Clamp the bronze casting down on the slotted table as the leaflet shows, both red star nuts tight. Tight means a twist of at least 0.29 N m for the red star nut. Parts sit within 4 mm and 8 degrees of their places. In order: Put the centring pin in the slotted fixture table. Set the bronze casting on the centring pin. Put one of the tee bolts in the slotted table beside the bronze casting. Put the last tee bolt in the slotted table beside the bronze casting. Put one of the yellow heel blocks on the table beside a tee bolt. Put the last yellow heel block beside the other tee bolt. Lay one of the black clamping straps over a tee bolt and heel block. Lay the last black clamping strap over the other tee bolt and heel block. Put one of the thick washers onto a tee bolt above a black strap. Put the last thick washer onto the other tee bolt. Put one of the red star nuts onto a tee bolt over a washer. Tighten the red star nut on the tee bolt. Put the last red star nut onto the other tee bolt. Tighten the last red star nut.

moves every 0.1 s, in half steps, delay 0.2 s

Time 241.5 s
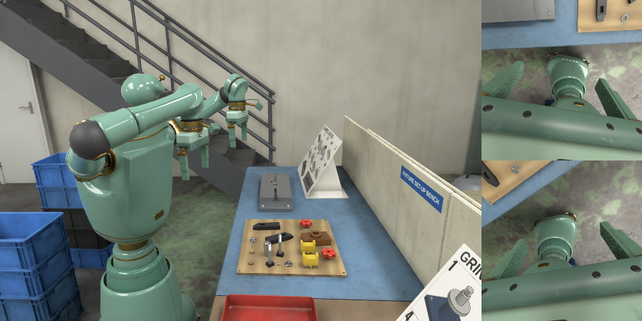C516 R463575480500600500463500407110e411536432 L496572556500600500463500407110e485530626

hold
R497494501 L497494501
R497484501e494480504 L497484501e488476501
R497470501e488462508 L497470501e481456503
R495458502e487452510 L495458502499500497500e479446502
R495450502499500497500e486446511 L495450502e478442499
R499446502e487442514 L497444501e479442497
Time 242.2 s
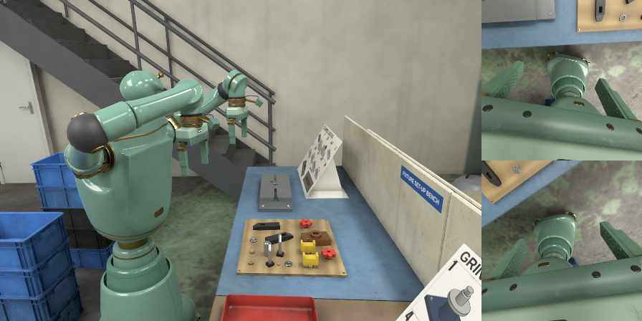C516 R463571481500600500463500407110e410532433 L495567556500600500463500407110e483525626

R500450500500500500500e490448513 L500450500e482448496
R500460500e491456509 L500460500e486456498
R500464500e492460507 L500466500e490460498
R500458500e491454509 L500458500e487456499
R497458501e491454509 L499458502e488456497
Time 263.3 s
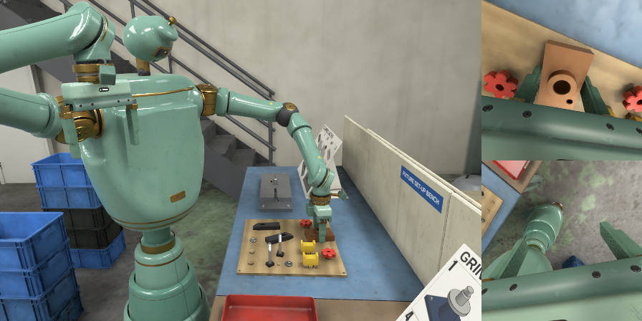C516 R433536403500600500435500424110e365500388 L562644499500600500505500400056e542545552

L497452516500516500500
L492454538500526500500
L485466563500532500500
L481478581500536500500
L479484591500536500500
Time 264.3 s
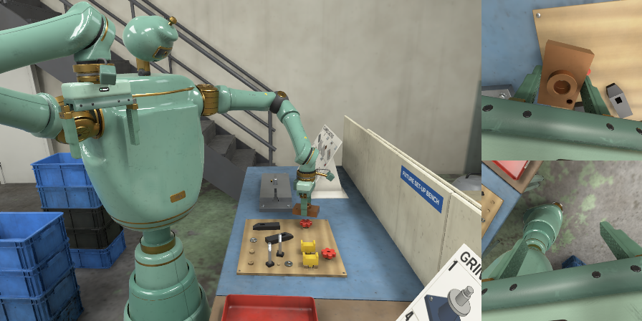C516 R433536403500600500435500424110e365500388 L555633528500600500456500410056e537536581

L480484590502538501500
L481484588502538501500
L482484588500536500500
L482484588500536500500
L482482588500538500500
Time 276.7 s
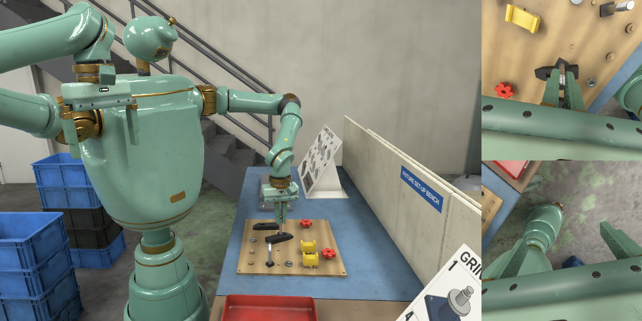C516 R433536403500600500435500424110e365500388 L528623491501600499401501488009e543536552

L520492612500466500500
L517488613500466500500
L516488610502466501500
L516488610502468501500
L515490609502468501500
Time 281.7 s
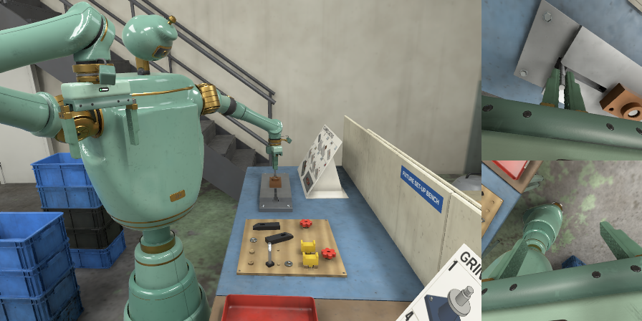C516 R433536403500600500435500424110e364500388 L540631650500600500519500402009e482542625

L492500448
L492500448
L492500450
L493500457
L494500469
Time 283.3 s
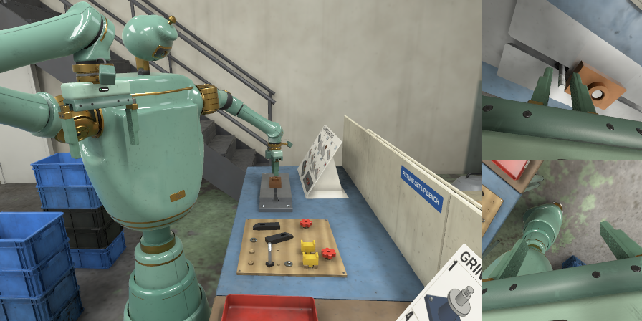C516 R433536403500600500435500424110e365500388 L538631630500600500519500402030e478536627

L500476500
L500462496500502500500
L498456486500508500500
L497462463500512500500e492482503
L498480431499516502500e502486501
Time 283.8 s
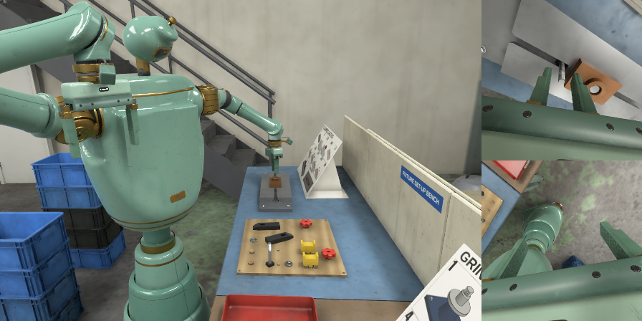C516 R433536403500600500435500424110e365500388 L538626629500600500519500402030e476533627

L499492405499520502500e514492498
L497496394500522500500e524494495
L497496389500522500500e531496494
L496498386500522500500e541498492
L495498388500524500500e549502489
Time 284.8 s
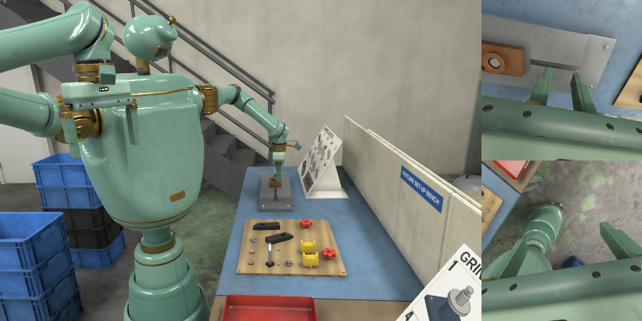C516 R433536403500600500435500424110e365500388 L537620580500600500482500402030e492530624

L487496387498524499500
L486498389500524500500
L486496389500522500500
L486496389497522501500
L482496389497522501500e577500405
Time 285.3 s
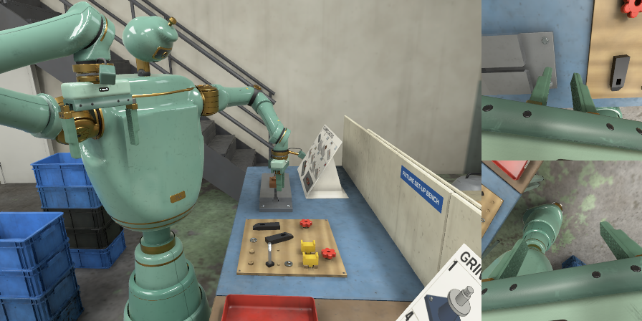C516 R433536403500600500435500424110e365500388 L535620550500600501462501408030e515531610

L478496387498522499500
L475496388500524500500
L473498389499524502500
L473498389498522499500
L471496388498522499500
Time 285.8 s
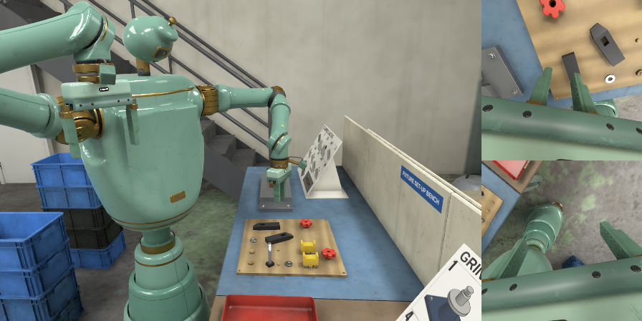C516 R433536403500600500435500424110e365500388 L530619520500600501444501417030e536532584

L468496389500522500500
L467494389499522502500
L467496389497522501500
L469496388498524499500
L470498395498522499500
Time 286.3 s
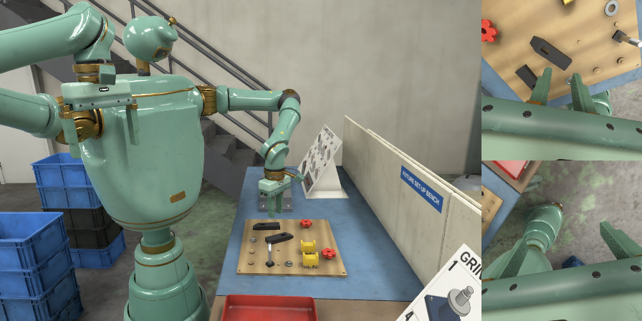C516 R433536403500600500435500424110e365500388 L523618490500600501428501431030e544533551

L474502407498516499500
L480512432498510499500
L490524463
L498526486
hold
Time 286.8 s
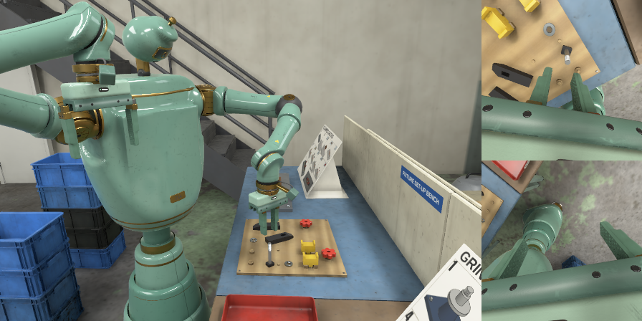C516 R433536402500600500435500424110e365500388 L516619464500600501417501444030e540536526

hold
hold
hold
L504514500
L504530500
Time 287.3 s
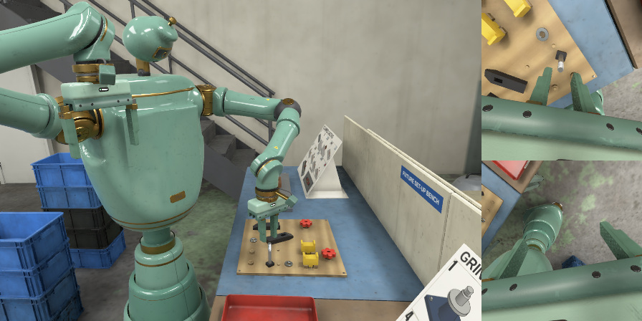C516 R433536403500600500435500424110e365500388 L515623462501600500417501444030e539538524

L504540500
L502542501
L500532500
L497520501
L500510500
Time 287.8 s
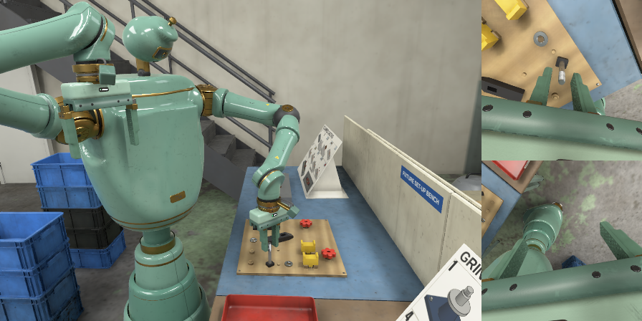C516 R433536403500600500435500424110e365500388 L516631462500600500417501444030e537543523

hold
hold
hold
L499498502499500502470
hold
L499500502500500500500
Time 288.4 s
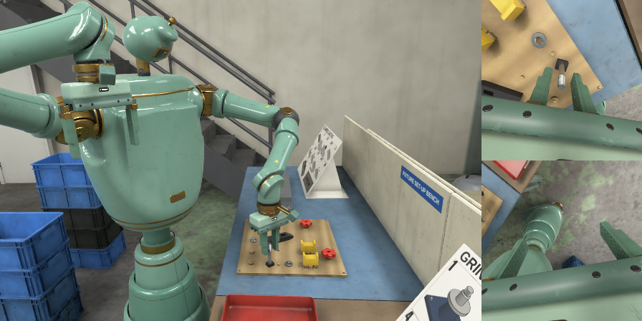C516 R433536403500600500435500424110e365500388 L516633462501600500417500444030e537545523

L500500500
L500490500
L499474502500498500500
L500464509500494500500
L504464521500490500500
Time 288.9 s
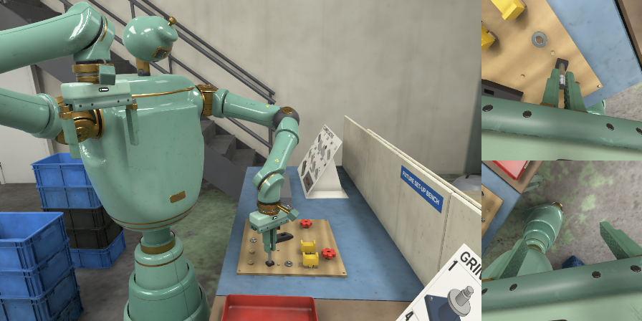C516 R433536403500600500435500424110e365500388 L516632462500600500417500444009e537545523

L510472546500484500500e518470539
L518486578500478500500
L524494598502474501500
L528496609502472501500
L528496609500472500500
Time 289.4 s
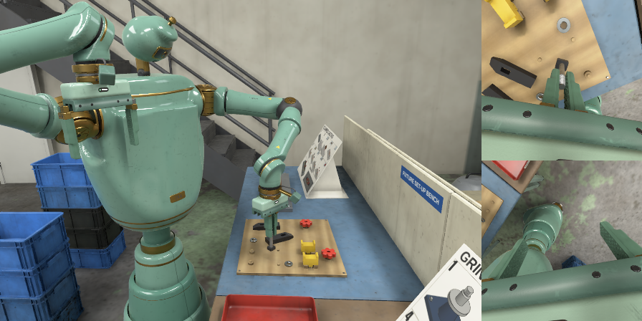C516 R433536402500600500435500424110e365500388 L519625474501600499426500433009e541538532

L528498609500472500500
L528498609502472501500
L527498611502472501500
L527498611502472501500
L528498609502472501500
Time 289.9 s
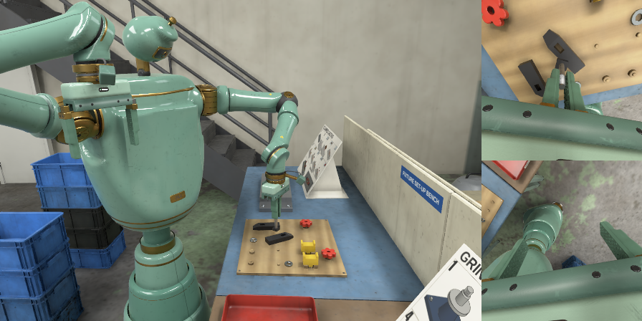C516 R433536403500600500435500424110e365500388 L526624503500600499446500416009e542535562

L526498608500472500500
L522498608501472498500
L516500610503472499500
L512498610502472501500
L507496613500472500500
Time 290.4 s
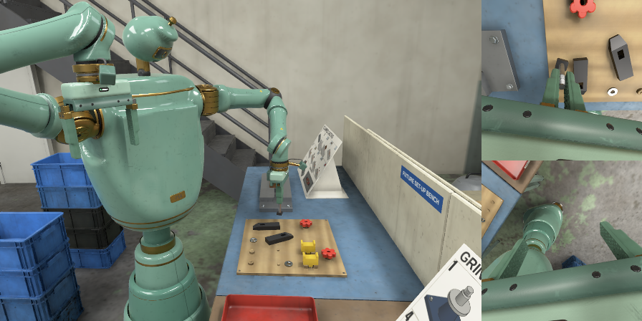C516 R433536403500600500435500424110e365500388 L532624532500600500469500405009e531533593

L500494612500472500500
L495498605502474501500e413490568
L493504593502478501500e424496553
L496514568503486499500
L499524537
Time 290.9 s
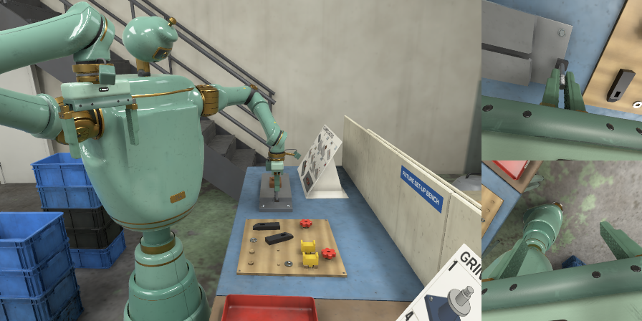C516 R433536403500600500435500424110e365500388 L532624561500600500494500400009e509530615

L498526514
L501512503500500500500
hold
hold
hold
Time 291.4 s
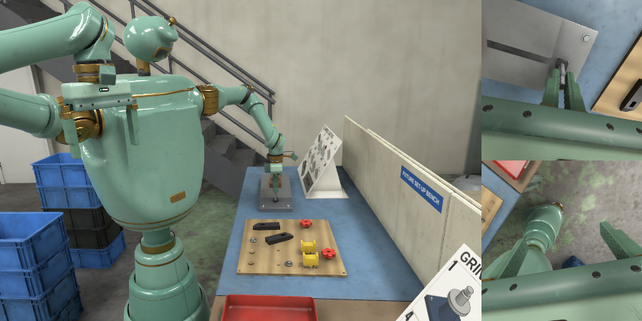C516 R433536403500600500435500424110e365500388 L532628568500600500498500400009e503530618

hold
hold
L499500497
hold
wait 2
L499504502
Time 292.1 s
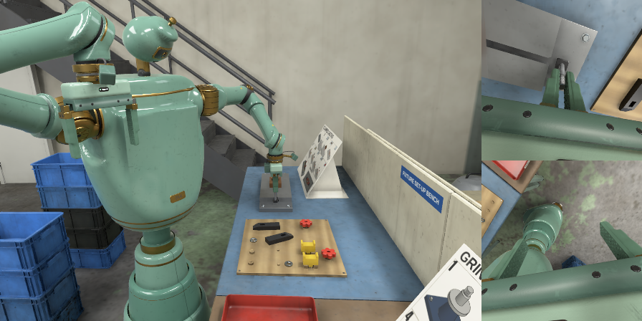C516 R433536403500600500435500424110e365500388 L532628568500600500498500400009e503530618

L500510504e511494494
L501512507e510490493
L500510511e506492496
L500506515500502500500
L502500516
L503500519
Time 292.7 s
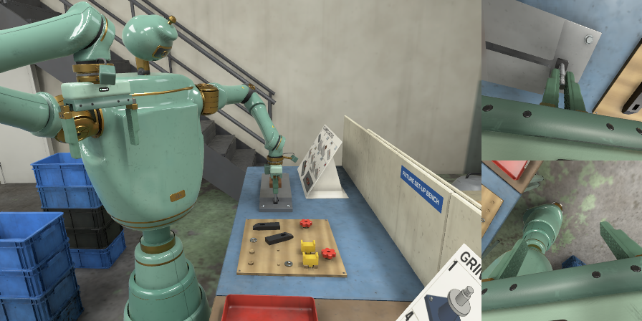C516 R433536403500600500435500424110e364500388 L532631569500600500498500400009e505529617

L504502521
L504502526
L503502532
L504502541
L506502551
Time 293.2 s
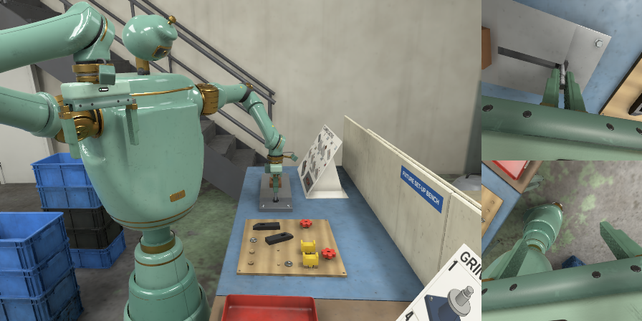C516 R433536403500600500435500424110e364500388 L533631574500600500497500400009e502528619

L507502553
L507500553
L505500553
L504500550
L502500540e479500508
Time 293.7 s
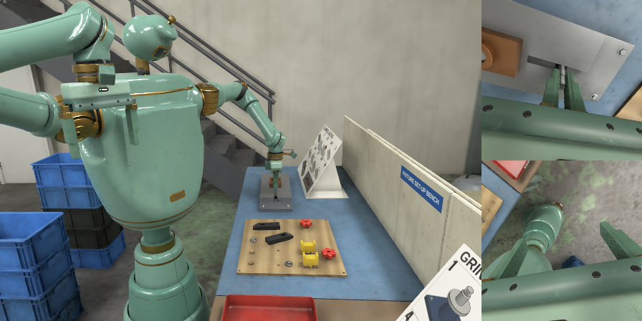C516 R433536403500600500435500424110e364500388 L534631586500600500497500400009e496525622

L501500527
L500500520
L500500515
hold
hold
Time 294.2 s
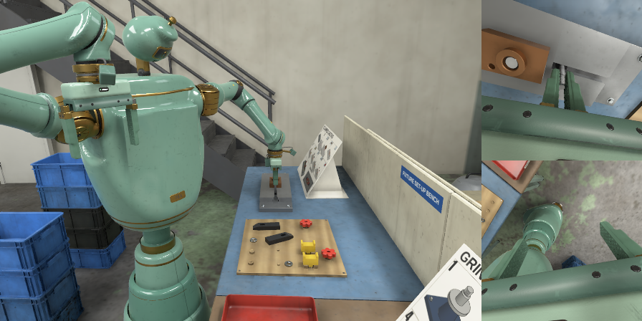C516 R433536403500600500435500424110e365500388 L535631596500600500497500400009e491525624

L499500502
hold
L499500502500500500523
hold
hold
hold
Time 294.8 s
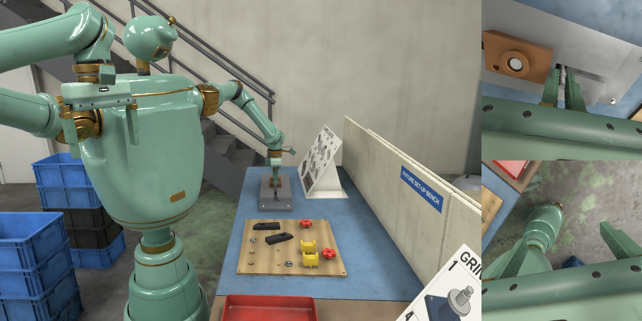C516 R433536403500600500435500424110e365500388 L535631597500600500497500400026e491525624

L501498498
L500484500
L500468500
L499448497
L500436489e473482507
L503454464e496492500
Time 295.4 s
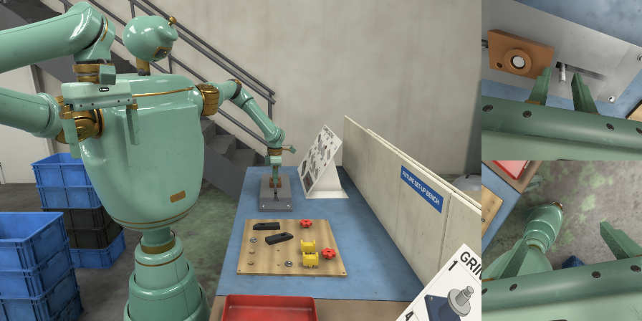C516 R433536403500600500435500424110e365500388 L535627597500600500497500400032e489523624

L507482435500502500500e528504491
L510502410e556514481
L511508397499502502500e571520473
L511508393499502502500e579524465
L508506394500502500500e577526460
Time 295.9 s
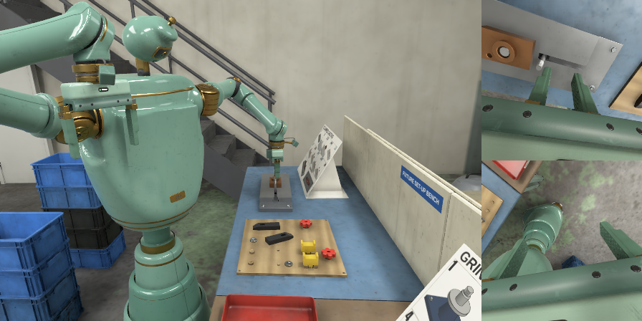C516 R433536403500600500435500424110e365500388 L536619585500600500497500400032e492522624

L508504394
L506508393500502500500
L509506392500504500500
L509506392
L511506393498502499500
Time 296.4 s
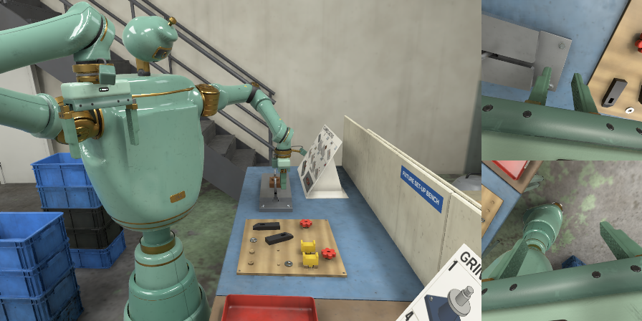C516 R433536403500600500435500424110e365500388 L539621556500600501495501400032e513529612

L510506395498502499500
L510506395498502499500e559520412
L509504392
L510504390500502500500
L507506391500504500500
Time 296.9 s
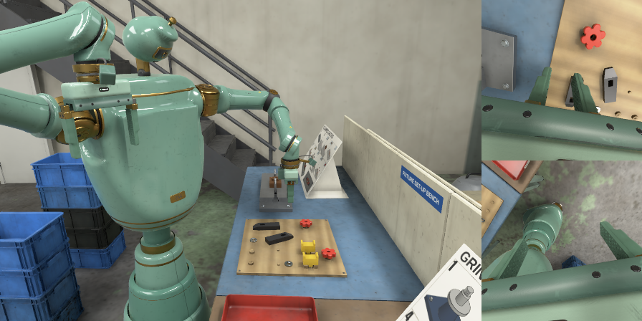C516 R433536403500600500435500424110e365500388 L542623528500600500493500400032e531536592

L508508394
L508510394498502499500
L508510394498502499500
L510508395
L509510406498502499500
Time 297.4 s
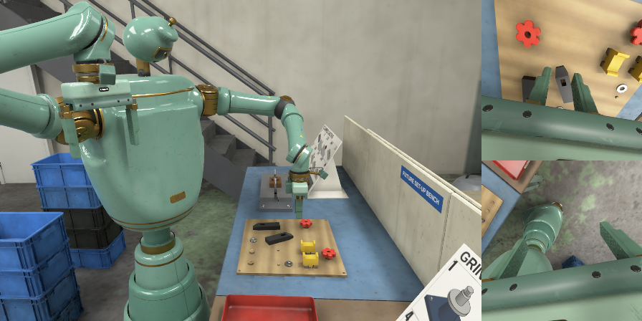C516 R433536403500600500435500424110e365500388 L545625499500600501491501400032e541540565

L507516420
L506524452
L505526480
L503518499
L501508503
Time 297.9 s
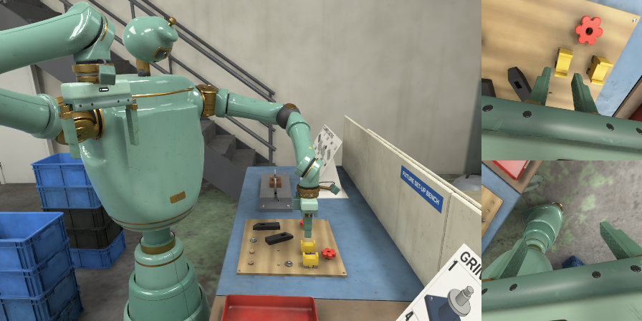C516 R433536402500600500435500424110e365500388 L547629476500600501490501401032e541545542

hold
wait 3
L499498502
hold
hold
hold
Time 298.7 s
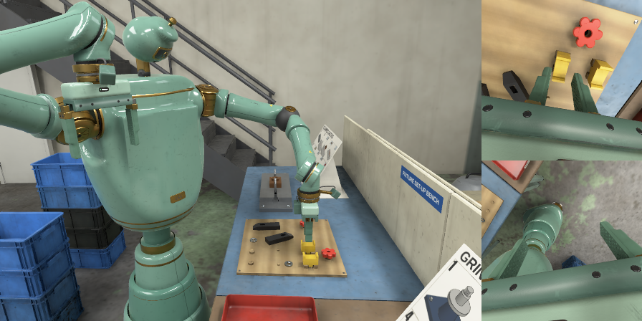C516 R433536403500600500435500424110e365500388 L548631476500600500490500401032e541547542

L499514502500500500510
L501528503
L499538502
L499538502
L499530502
L499520502
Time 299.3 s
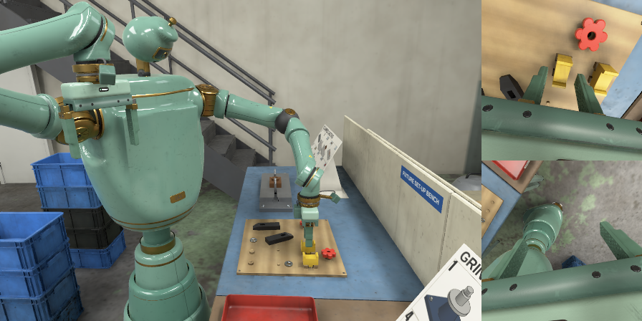C516 R433536403500600500435500424110e365500388 L548637476500600500490500401042e540550541

L500510500
hold
hold
hold
L500498500500500500460
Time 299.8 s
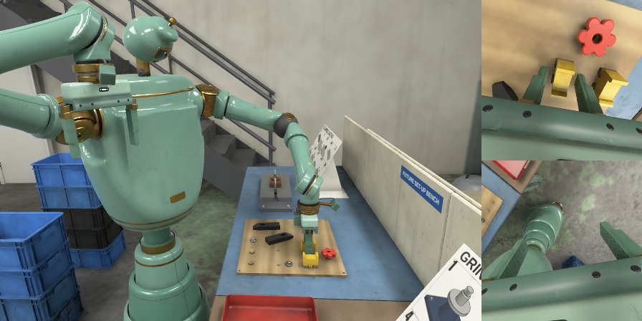C516 R433536403500600500435500424110e365500388 L548642476500600500490500401042e539553540

L500498500500500500460
L500498500500500500463
hold
L499490502
L499474502
L499454506
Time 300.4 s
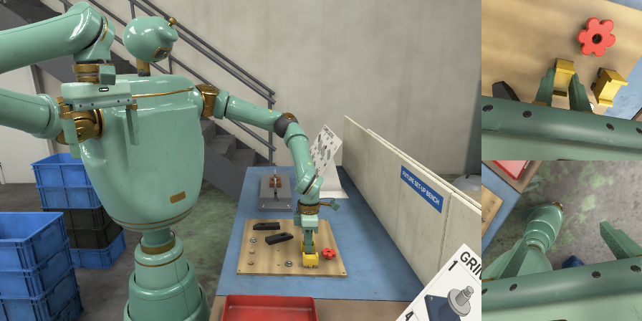C516 R433536403500600500435500424110e365500388 L548641476500600500490500401022e539553540

L501436513
L500442539e514458543
L498464574
L496482601
L497488615
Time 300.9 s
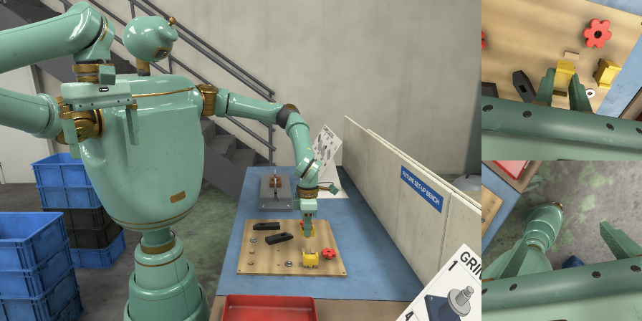C516 R433536402500600500435500424110e365500388 L548629482501600500489500401022e542545546

L495488618
L493490618
L493490618
L494488616
L495486614
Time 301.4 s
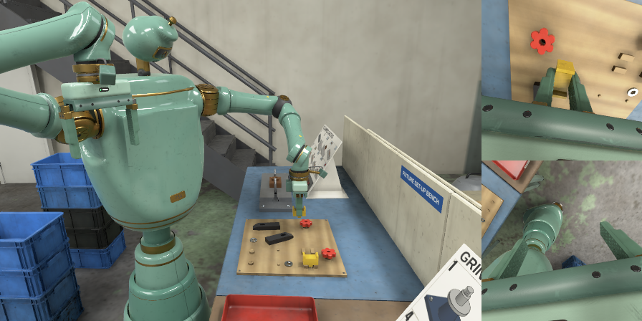C516 R433536403500600500435500424110e365500388 L546626512500600500489500401022e539540574

L494486611
L494488611
L493490613
L495488614
L495486614
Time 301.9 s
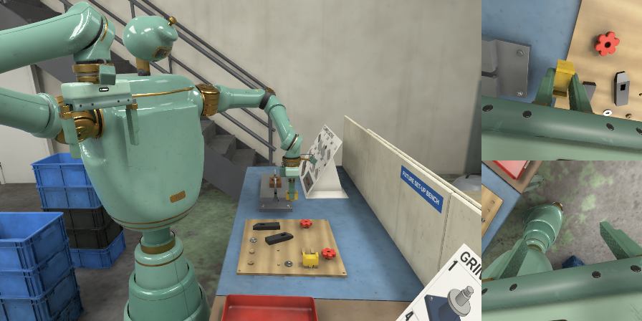C516 R433536403500600500435500424110e365500388 L544623542500600500489500401022e526534600

L496484612
L495484609e424476553
L495486609e425480545
L495488609e428480538
L496486612e431480531
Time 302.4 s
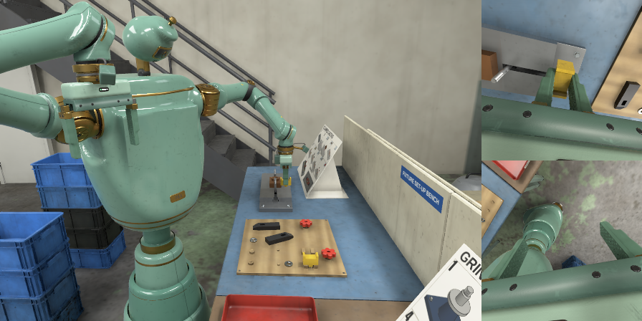C516 R433536403500600500435500424110e365500388 L543620571500600500489500401022e506525617

L498486613e437484524
L498488613e441488520
L496488612e447492516
L494488611e455496513
L494488611e461500509
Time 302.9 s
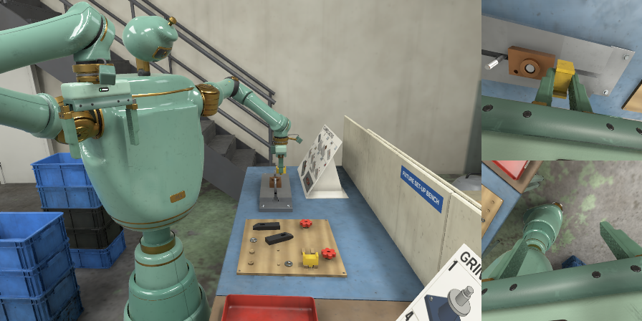C516 R433536403500600500435500424110e365500388 L541617601500600500490500401022e488521625

L496490612e469506506
L495492609e476512505
L494504596e487518505
L494524578
L497538556
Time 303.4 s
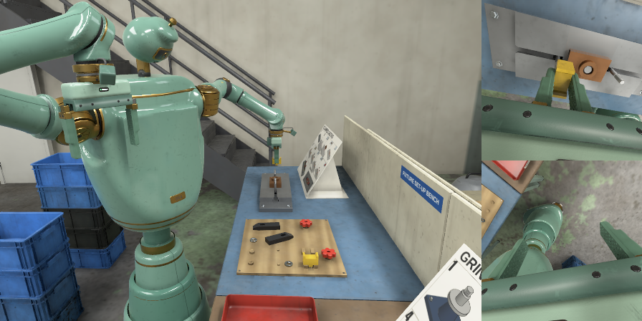C516 R433536403500600500435500424110e365501388 L540615630500600499490499401022e478522627

L501544533
L502546514
L502546501
L501540498
L500534500
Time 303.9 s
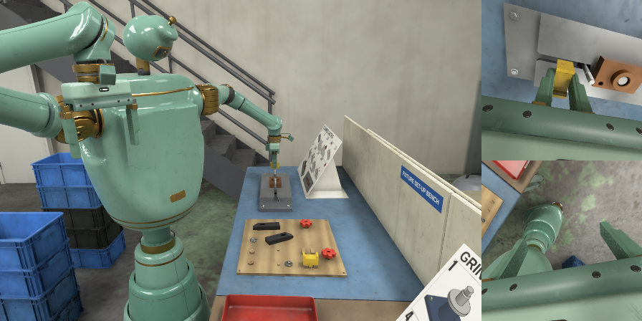C516 R433536403500600500435500424110e364500388 L539626641500600500490500401022e480529627

L500524500
L500510500
hold
hold
L501498498
